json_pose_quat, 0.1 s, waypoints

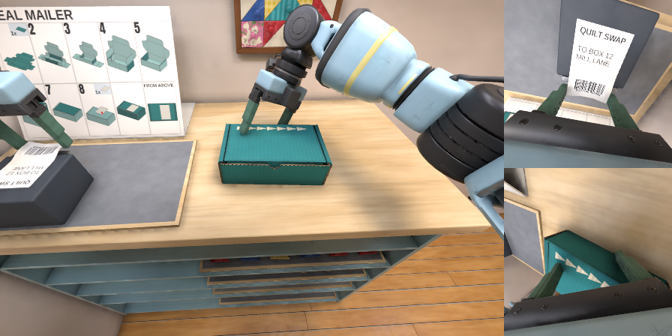R 624 -49 905, -21 40 -89, 43 -79 -45, 97. L 549 381 948, 10 0 -100, -1 100 0, 74. Base. Head -3 46. Camera 231 -4 1181, 70 -4 -72, -5 -100 0
{"right": {"position": [0.624, -0.049, 0.905], "rotation": [0.224, -0.943, -0.239, 0.056], "gripper": 0.097}, "left": {"position": [0.549, 0.381, 0.948], "rotation": [0.048, -0.007, 0.999, -0.001], "gripper": 0.074}, "base": [0.000, 0.000, 0.000], "head": [-0.051, 0.800]}

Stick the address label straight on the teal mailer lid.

{"right": {"position": [0.625, -0.049, 0.895], "rotation": [0.204, -0.948, -0.237, 0.054], "gripper": 0.096}, "left": {"position": [0.548, 0.381, 0.949], "rotation": [0.113, -0.006, 0.994, 0.000]}, "base": [0.000, 0.001, 0.000], "head": [-0.042, 0.796]}
